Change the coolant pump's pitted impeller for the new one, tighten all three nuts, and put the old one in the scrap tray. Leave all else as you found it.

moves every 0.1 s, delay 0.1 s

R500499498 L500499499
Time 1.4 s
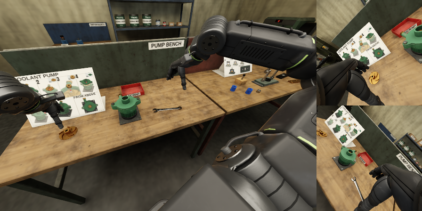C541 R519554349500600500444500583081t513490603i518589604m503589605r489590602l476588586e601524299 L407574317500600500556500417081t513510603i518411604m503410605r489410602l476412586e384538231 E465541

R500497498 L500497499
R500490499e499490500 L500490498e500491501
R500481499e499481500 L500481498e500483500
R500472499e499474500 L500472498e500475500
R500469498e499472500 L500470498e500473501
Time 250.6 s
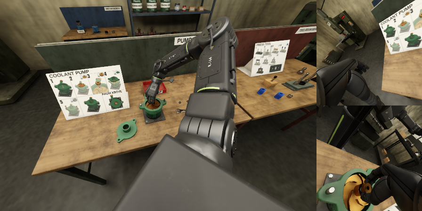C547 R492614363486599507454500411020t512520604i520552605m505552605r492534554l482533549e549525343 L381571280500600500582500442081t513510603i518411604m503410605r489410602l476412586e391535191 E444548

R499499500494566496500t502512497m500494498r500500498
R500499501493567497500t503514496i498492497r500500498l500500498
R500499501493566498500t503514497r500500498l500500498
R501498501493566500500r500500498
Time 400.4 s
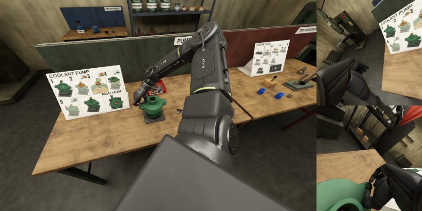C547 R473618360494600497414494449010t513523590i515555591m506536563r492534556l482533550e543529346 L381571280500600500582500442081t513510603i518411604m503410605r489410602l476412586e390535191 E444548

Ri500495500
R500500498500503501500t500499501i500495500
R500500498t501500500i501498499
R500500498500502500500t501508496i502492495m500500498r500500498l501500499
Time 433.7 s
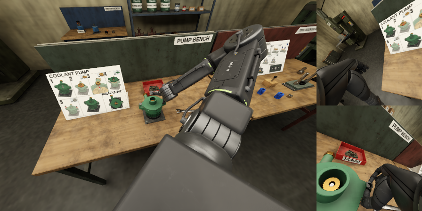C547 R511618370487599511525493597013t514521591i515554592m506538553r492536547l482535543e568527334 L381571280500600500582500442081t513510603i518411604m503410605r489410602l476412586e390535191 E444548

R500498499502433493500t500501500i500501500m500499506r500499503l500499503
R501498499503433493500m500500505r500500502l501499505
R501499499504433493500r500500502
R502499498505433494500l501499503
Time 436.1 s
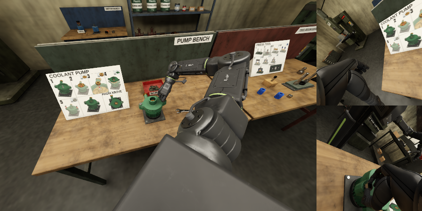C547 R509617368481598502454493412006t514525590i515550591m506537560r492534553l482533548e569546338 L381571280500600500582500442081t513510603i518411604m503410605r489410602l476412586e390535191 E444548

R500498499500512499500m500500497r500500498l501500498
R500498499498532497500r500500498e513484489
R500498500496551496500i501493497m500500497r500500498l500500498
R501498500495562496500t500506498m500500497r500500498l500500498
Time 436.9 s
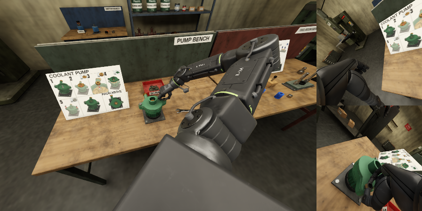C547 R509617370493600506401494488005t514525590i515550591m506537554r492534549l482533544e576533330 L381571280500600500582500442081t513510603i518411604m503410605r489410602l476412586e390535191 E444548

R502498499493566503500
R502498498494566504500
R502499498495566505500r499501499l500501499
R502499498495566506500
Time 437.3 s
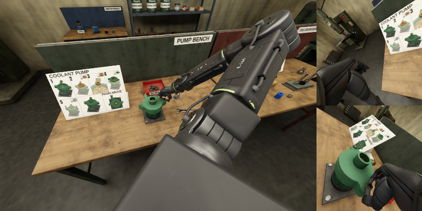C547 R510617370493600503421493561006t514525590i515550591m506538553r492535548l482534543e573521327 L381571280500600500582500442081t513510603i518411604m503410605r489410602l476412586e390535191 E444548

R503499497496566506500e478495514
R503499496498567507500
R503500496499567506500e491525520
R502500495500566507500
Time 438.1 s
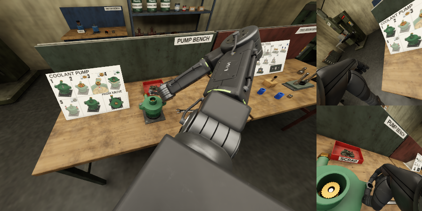C548 R511618369487598513544493589006t514526590i515550591m506538553r491535547l482535542e566530336 L381572280500600500582500442081t513510603i518411604m503410605r489410602l476412586e390535191 E444548

R501499497501500500500t499499500i500501500
R501499498501498500500t499498500i500501500
R500499499500486499500t500497500i500501499
R500499500499466497500t500497500i500502499
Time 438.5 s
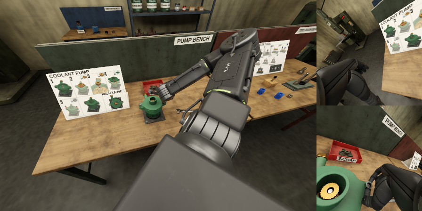C547 R511618369488598514545493589009t513524590i515552592m506538553r491535547l482535542e566531337 L381572280500600500582500442081t513510603i518411604m503410605r489410602l476412586e390535191 E444548

R500498500499448494500t500496500i499507499m500499503r500500502l500499503
R500498500500438493500t500498500i499506500m500499506r500499503
R500498499501434492500m500499507r501497504l501498505
R500498499502433492500r500499505l500499502
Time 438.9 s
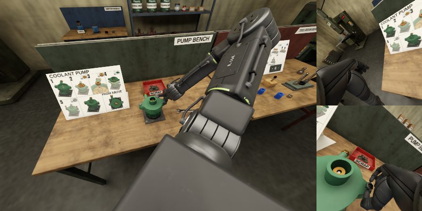C547 R511618370488599507489492599015t514520590i514558591m506536557r491535550l482534545e566520333 L381572280500600500582500442081t513510603i518411604m503410605r489410602l476412586e390535191 E444548

R501498499503432493500m499500504
R502499498505432494500r500501503l500500501
R502500498506433495500r500500502
R501500498507433496500
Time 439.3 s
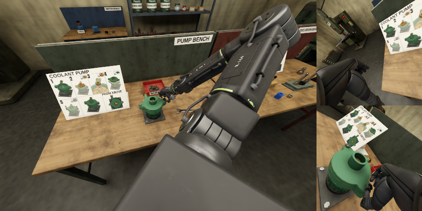C547 R510617370492600503421492561015t514520590i514559591m505536562r492534554l482533547e572518327 L381572280500600500582500442081t513510603i518411604m503410605r489410602l476412586e390535191 E444548

R500500498507433497500r500500501l500500501
R500499498507433499500l500500501
R499499498507433501500l500500501
R499499498507433502500l501500501
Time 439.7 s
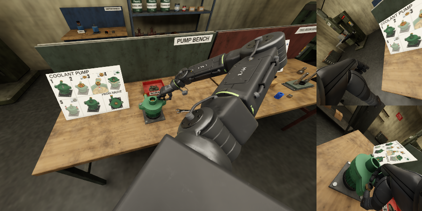C547 R510617369492600506401493488015t514520590i514559591m505536562r492534555l482533548e578531328 L381572280500600500582500442081t513510603i518411604m503410605r489410602l476412586e390535191 E444548

R499499498507433504500
R500499498506433505500l500500501
R500499498504445504500l500500501
R500499498502466503500
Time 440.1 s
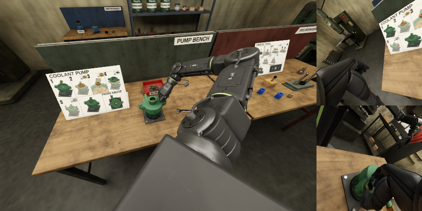C547 R510617369483598505438493421015t514520590i514559591m505536562r492534555l482533549e572543335 L381572280500600500582500442081t513510603i518411604m503410605r489410602l476412586e390535191 E444548

Rt501505500i501495500
R500498498500497500500
hold
R500498499500502500500t500498500i500495500
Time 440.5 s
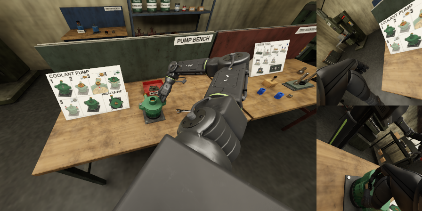C547 R510617368481598502455493411010t514523591i515555591m505536562r492534555l482533550e569547338 L381572280500600500582500442081t513510603i518411604m503410605r489410602l476412586e390535191 E444548

R500499499500502500500t500497500i500495500
Ri500495500
Ri501495500
Rt500503499i500498499
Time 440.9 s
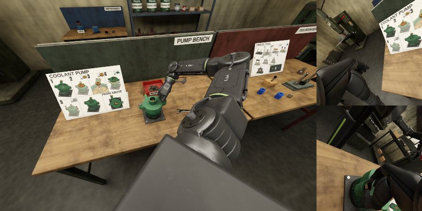C547 R509617368481598502454493412010t514521591i515551592m505536562r492534555l482533550e569547338 L381572280500600500582500442081t513510603i518411604m503410605r489410602l476412586e390535191 E444548

Rt501506498i501496497m500500498r500500498l500500498
Rt501509497i501494496m500500497
Rt500506498r500500497l501500498
Rt500506498i501492496m500500497l501501498
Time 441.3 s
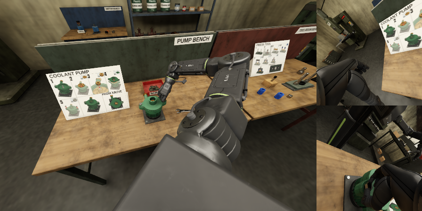C547 R510617368481598502453493412006t514524590i515550591m505536560r492534554l482533548e569547338 L381572280500600500582500442081t513510603i518411604m503410605r489410602l476412586e390535191 E444548

R501499499500511499500t501507498i502491496r500500498
R500499500498532497500t501507497m500500497r500500498l500500498e514487489
R501499500496551496500i502490495r500500498l500500498
R501499500495562496500t501508496i502490494m501500497r500500498
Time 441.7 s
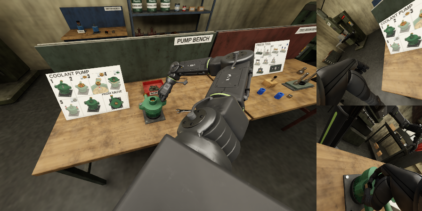C547 R509618369484599504437493423005t515525590i516550592m505536557r492534551l482534546e571545337 L381572280500600500582500442081t513510603i518411604m503410605r489410602l476412586e390535191 E444548

R502499500494566497500i501490494r500500498l500500498
R502499500493567498500t501508497m500500498r500500498
R502499499493567500500i500490495m500501498r500501498l500501498
R503498499493567501500
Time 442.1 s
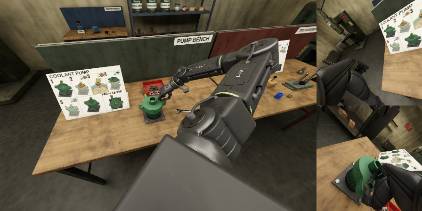C547 R510618370493600506401494488005t514526590i515550591m505536554r492534549l482534544e577535329 L381572280500600500582500442081t513510603i518411604m503410605r489410602l476412586e390535191 E444548

R503498499493567503500
R502499498494566504500
R502499498495566506500m500501500r499501499
R502499497496566506500e466477512
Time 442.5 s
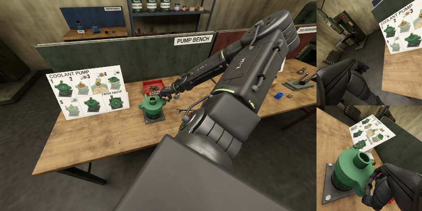C547 R510618370493600502421493561005t514525590i516549592m506537553r492535548l482535543e573521327 L381572280500600500582500442081t513510603i518411604m503410605r489410602l476412586e390535191 E444548

R503500497497567506500
R502500496498567506500
R502500496499567507500e490523520
R502500495500566507500e498539521
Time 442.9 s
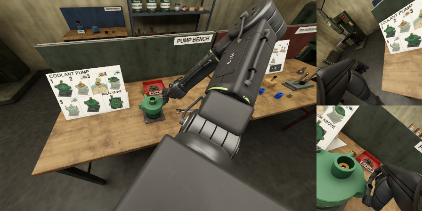C547 R510617370488599507488492599006t513525590i516549592m506538553r491535547l482535543e564516332 L381571280500600500582500442081t513510603i518411604m503410605r489410602l476412586e390535191 E444548

R502500495500555505500e500542519
R502500495500535503500
R501500496500517501500t501504498i500495497
R501499496500505500500t499500500i500499500
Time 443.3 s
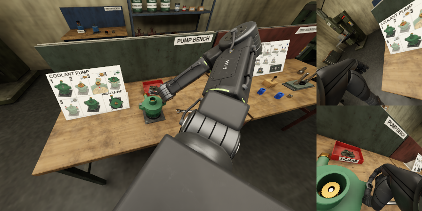C548 R511618369487598514544493590006t514526590i516549592m506538553r491535547l482535543e564528337 L381572280500600500582500442081t513510603i518411604m503410605r489410602l476412586e390535191 E444548

R501499497t499499500i500501500
R501499498500498500500t499498500
R501500499500487499500t500497500i500501499
R500499500500466497500t500496500i500502499
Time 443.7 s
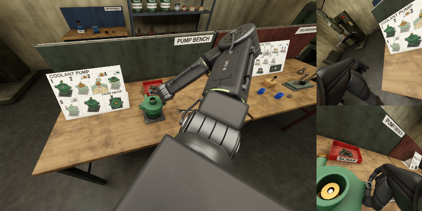C547 R511618369488598514545493589009t513524590i516552593m506538553r491535547l482535543e564529338 L381572280500600500582500442081t513510603i518411604m503410605r489410602l476412586e390535191 E444548

R500499500500448494500t500495500i499507499m500499503r500500502l500500502
R500498500500438493500t500498500m500498506r500499503l500499503
R500498499501434492500t501500500i499504500m500498506r501497504l500498505
R500498499502433492500i499501500m500500506r500499505
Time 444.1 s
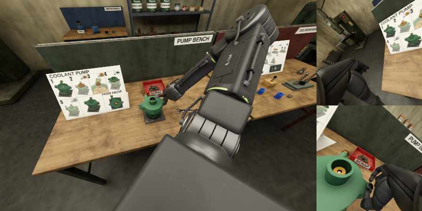C547 R510618370488599507488492599015t513520590i515558591m506537557r491535550l482534545e564519333 L381572280500600500582500442081t513510603i518411604m503410605r489410602l476412586e390535191 E444548

R501498498503433493500i499500500r500500504l500500503
R502499498505433493500l501500501
R502500498506433494500m500500501r500500502l501500501
R501500498507433496500
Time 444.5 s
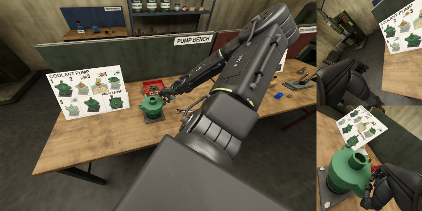C547 R510618370493600503422492562015t514521590i514558591m506537561r491534554l482533549e571518328 L381572280500600500582500442081t513510603i518411604m503410605r489410602l476412586e390535191 E444548

R500500499507433497500l500500501
R499499499507433499500m500500501r500500501l500500501
R499499499507432501500
R499498498507432503500
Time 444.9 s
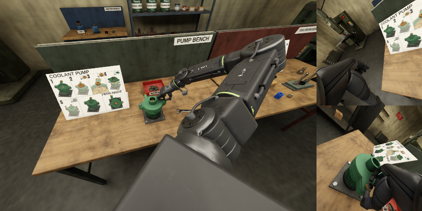C547 R510618369493600506401493488014t514521590i514558591m506537562r492534555l482533550e578533328 L381572280500600500582500442081t513510603i518411604m503410605r489410602l476412586e390535191 E444548

R499498498506433504500
R499498497506433505500
R499499498504445505500
R499499498502466503500
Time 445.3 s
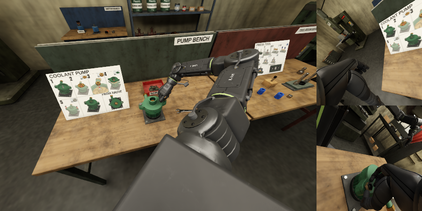C547 R510618369484599504439493421014t514521590i514558591m506537563r492534556l482533550e573544335 L381572280500600500582500442081t513510603i518411604m503410605r489410602l476412586e390535191 E444548

R499499498501486501500t500505500i500495500
R499499498500497500500
R500499498500501500500i500495500
R500499499500502500500t500498500i501495500
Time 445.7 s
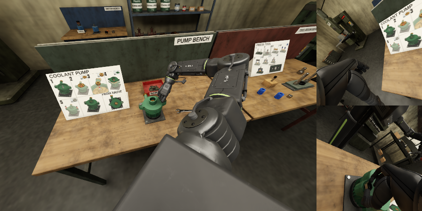C547 R509618368481598502455493411009t514524591i515554592m506537563r492534556l482533550e569548338 L381572280500600500582500442081t513510603i518411604m503410605r489410602l476412586e390535191 E444548

Ri500495500
Ri500495500
Rt500501499i500499499
Rt501505499i501497498m500500498r500500498l500500499
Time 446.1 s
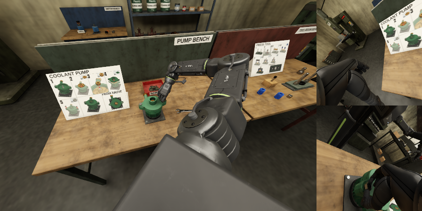C547 R509618368481598502454493411009t514522590i515550592m506537563r492534556l482533550e569548338 L381572280500600500582500442081t513510603i518411604m503410605r489410602l476412586e390535191 E444548

R501499499m500500497l501500498
Ri501495498r500500497
R500499498500504500500t501504499m500500497l501500498
R500499499499522498500i501494498m500500497r500500498l500500498
R501499499497542496500t501505498r500500498l500500498e519484485
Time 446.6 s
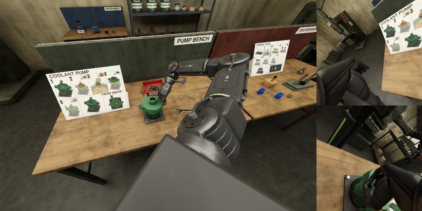C547 R509618368482598503451493413007t514524590i515550591m506537559r492534553l483533547e570547337 L381572280500600500582500442081t513510603i518411604m503410605r489410602l476412586e390535191 E444548

R501499499495558496500i501493497m500500497r500500498l500500498
R502499499494564497500t501506497r500500498
R502499499493566498500t501507497i501492496m500500497r500500498l500501498
R502499499493567499500t501508496i502491495r500500498
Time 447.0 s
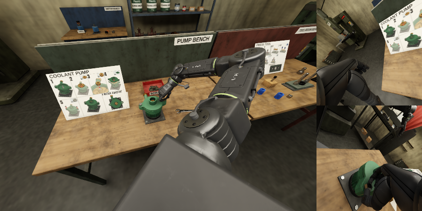C547 R509618369490599506409493460006t514525590i515550592m506537556r492533550l482533545e578538330 L381572280500600500582500442081t513510603i518411604m503410605r489410602l476412586e390535191 E444548

R503499499493567500500t501509496i502490494m500500498r500501498l500501498
R503499499493567502500m500501498
R503498498494567504500l500501499
R502498497494567505500i501490495r500501499
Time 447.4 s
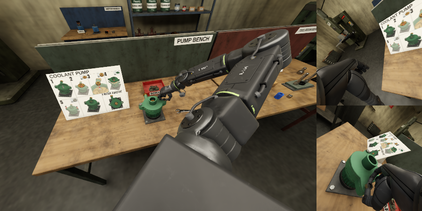C547 R510618370495600503407494536005t513526590i516550591m506537553r492534548l482534543e575523327 L381572280500600500582500442081t513510603i518411604m503410605r489410602l476412586e390535191 E444548

R502499497495566506500
R502499497496566506500
R503500496498566506500e472496516
R503500495499567506500e481511518
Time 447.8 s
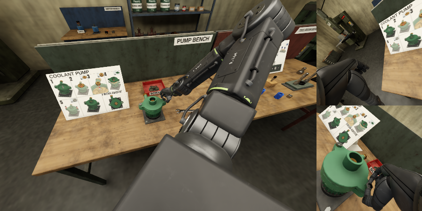C547 R510618370489599503459493591006t513525590i516550592m506538552r492535547l482535543e563515331 L381572280500600500582500442081t513510603i518411604m503410605r489410602l476412586e390535191 E444548

R503500495500567507500t503509496r500501499e490527520
R503500495500563506500e499539520
R502500495500545504500e502535515
R501499496500525502500t502507497i501492496
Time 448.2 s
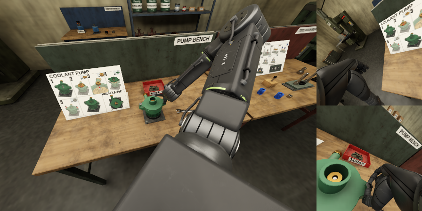C547 R511618370487598512533493594006t514525590i516550592m506538552r492536547l482535543e561524337 L381572280500600500582500442081t513510603i518411604m503410605r489410602l476412586e390535191 E444548

R501499496t500502499i501497499
R501499497500502500500t499499500i500501500
Rt499498500
R500500498500495499500t499497500i500501499
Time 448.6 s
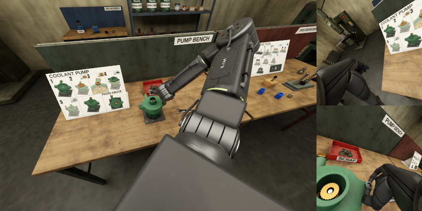C547 R512618369488598514546493589007t515525590i516551593m506538552r492536547l482535543e561526338 L381572280500600500582500442081t513510603i518411604m503410605r489410602l476412586e390535191 E444548

R499499499500477498500t499497500i500501499
R499499500499456496500t499495500i499506499m500500502r500499501l500500501
R500498501500442494500i498507499m500499505r500499503l500500502e499464482
R500498500501435493500t500496501i499505500l500499503
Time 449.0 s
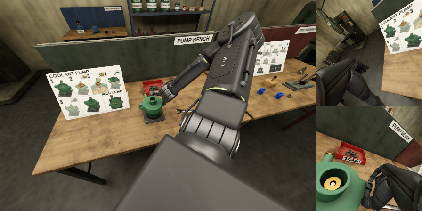C547 R511618370487599510517493598013t513521590i515555592m506538553r492535547l482535543e561518335 L381572280500600500582500442081t513510603i518411604m503410605r489410602l476412586e390535191 E444548

R501498499502433492500t500499500m500500505r500499506l501498505
R501498498503433492500t501501500m500500505l500499503
R502499498504433493500t501502500i500499500r500500502l500500502
R502500498505433494500m500500503r500500502l500500501
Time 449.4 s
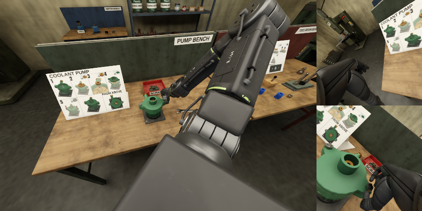C547 R510617370490599504451492587017t513519590i514559592m506537559r492534553l482533548e565515330 L381571280500600500582500442081t513510603i518411604m503410605r489410602l476412586e390535191 E444548

R502500498506433495500l500500501
R501501499507433496500l500500501
R499500499508433498500r500500501l501499502
R498500499508432500500
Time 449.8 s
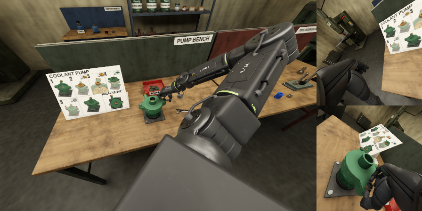C547 R510618369494600504404493527015t514520590i514558592m506537562r492534554l482534549e579529326 L381571280500600500582500442081t513510603i518411604m503410605r489410602l476412586e390535191 E444548

R497499498508432502500
R498498498507432503500
R499498498506433505500
R500498498504437505500
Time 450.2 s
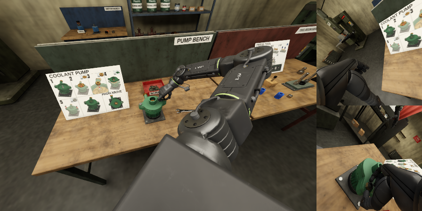C547 R510618369487599506419493442015t514520590i514558592m506537562r492534555l483532550e575544334 L381572280500600500582500442081t513510603i518411604m503410605r489410602l476412586e390535191 E444548

R500498498503456504500
Rt500503500i500497500
Rt500505500i500495500
R500498498500499500500
